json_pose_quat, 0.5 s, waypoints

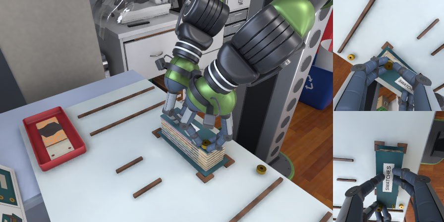R 462 117 94, 0 0 -100, -98 -18 0, 15, tips 0 -17 144, 12 16 146, -12 16 146. L 480 221 96, 0 0 -100, 61 -79 0, 9, tips 0 16 144, 12 -10 146, -12 -9 146. Base. Camera 749 465 446, -46 -66 -60, -81 59 -3
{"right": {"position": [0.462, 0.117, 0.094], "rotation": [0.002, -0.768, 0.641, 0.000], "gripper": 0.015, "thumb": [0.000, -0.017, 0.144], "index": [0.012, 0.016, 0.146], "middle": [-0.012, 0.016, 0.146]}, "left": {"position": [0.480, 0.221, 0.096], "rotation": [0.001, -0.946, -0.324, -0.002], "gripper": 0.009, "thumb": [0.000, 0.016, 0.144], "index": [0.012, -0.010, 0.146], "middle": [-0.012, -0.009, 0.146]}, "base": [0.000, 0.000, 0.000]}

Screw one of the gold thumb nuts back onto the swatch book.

{"right": {"position": [0.461, 0.116, 0.091], "rotation": [0.001, -0.768, 0.641, -0.001], "gripper": 0.018, "index": [0.012, 0.017, 0.146], "middle": [-0.012, 0.017, 0.146]}, "left": {"rotation": [0.000, -0.984, -0.180, -0.002], "gripper": 0.000, "thumb": [0.000, -0.004, 0.135], "index": [0.012, 0.005, 0.139], "middle": [-0.012, 0.007, 0.139]}}
